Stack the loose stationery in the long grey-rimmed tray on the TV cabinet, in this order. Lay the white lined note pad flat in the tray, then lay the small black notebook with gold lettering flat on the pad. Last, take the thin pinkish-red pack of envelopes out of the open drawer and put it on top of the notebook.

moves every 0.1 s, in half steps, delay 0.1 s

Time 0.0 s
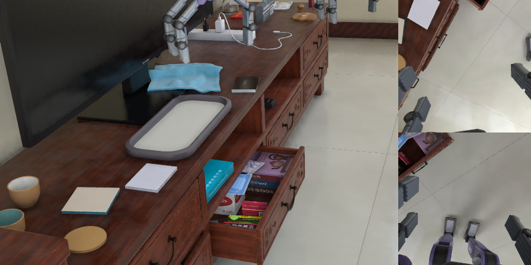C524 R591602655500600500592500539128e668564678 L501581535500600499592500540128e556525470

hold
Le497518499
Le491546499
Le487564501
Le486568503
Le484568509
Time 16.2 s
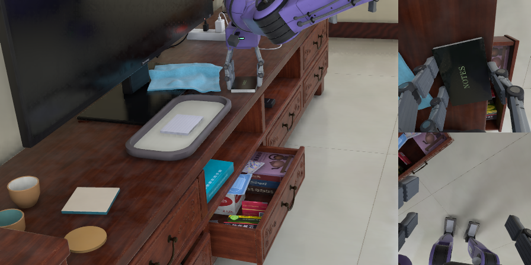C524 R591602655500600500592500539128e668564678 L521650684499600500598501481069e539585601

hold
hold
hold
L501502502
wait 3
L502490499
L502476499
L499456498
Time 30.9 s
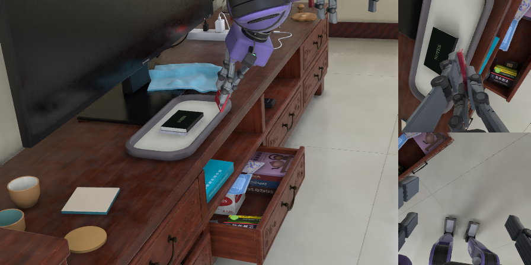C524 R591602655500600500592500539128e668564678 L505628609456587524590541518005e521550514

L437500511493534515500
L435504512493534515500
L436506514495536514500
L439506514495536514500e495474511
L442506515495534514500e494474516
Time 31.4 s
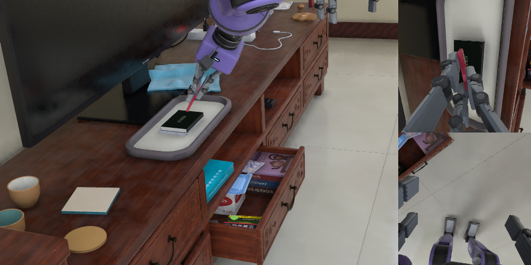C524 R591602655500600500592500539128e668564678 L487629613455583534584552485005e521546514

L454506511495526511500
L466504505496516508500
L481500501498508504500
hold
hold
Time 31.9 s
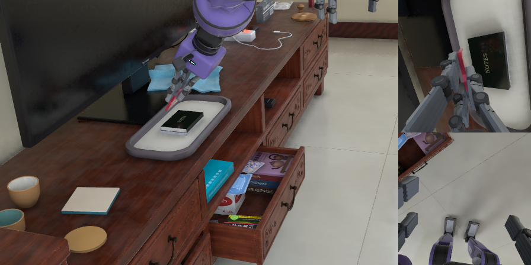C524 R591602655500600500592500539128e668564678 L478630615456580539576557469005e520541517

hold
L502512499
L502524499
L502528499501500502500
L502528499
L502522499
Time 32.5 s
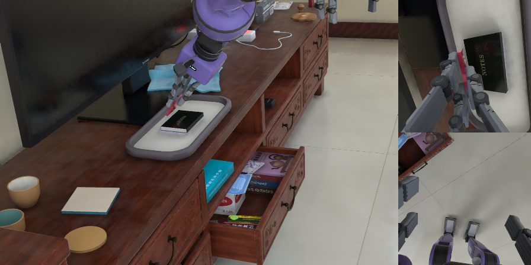C524 R591602655500600500592500539128e668564678 L478634615455580539576558469005e519542519

L500516500
L500508500
hold
hold
L502500499500500500540
L503498498500500500540
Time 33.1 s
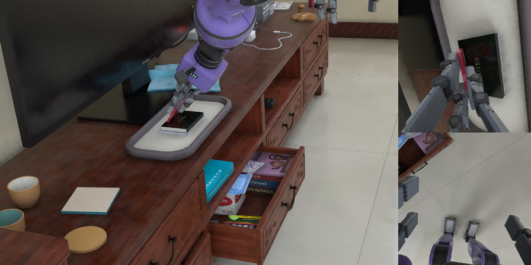C524 R591602655500600500592500539128e668564678 L478638615455580540576558469005e519543520

L503498498500500500540
L504498499500500500540
L503500500500500500540
L500500500500500500540
L499500498500500500526
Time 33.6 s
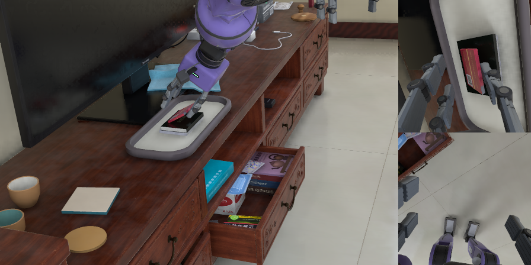C524 R591602655500600500592500539128e668564678 L479638615455580540576558469060e519543519

hold
hold
hold
L506488495
L516474488
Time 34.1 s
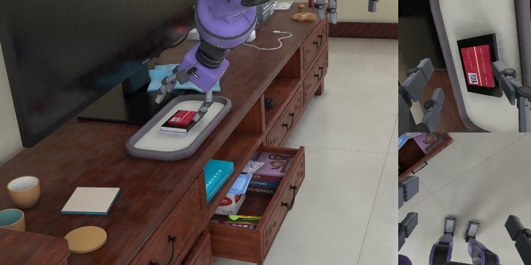C524 R591602655500600500592500539128e668564678 L479637614455580540576558469086e519543519

L525454480
L532438472
L542438462
L551444454
L557450452
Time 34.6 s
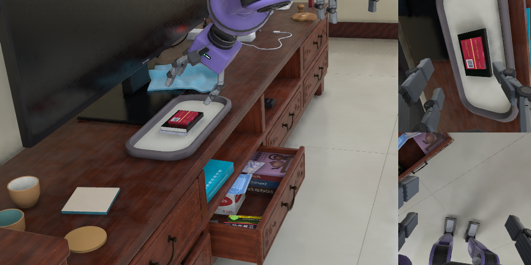C524 R591602656500600500592500539128e668564678 L488623606455580540576558469086e524543505

L559452455
L557454456
L553460457
L541470465
L528480477
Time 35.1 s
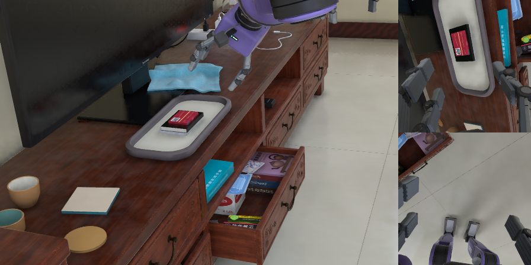C524 R591602655500600500592500539128e668564678 L503611594455580540575558470086e535544488

L513492491
hold
L500500500
hold
hold
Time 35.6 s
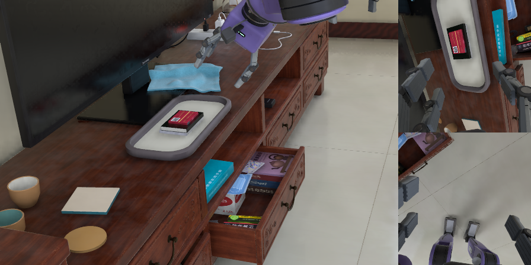C524 R591602655500600500592500539128e668564678 L506609592455580540576558469086e538544484

hold
hold
hold
hold
hold
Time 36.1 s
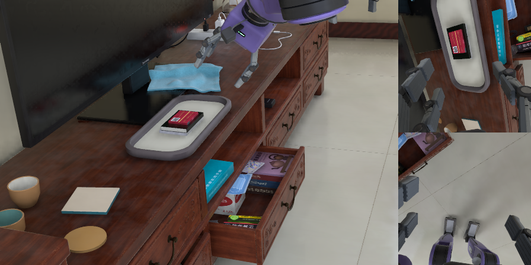C524 R591602655500600500592500539128e668564678 L506609592455580540576558469086e538544484

done
